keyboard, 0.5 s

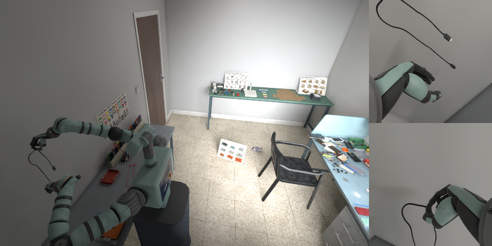R -817 665 741, -30 75 -59, -95 -17 26, 0, tips 15 32 90, 17 42 91, 5 37 54. L -739 885 636, -33 94 8, 92 34 -19, 28, tips 13 -19 104, 17 -60 106, 4 -60 105. Base. Camera 2147, -1 55 83, 100 1 0

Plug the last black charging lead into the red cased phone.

R> r12 w4
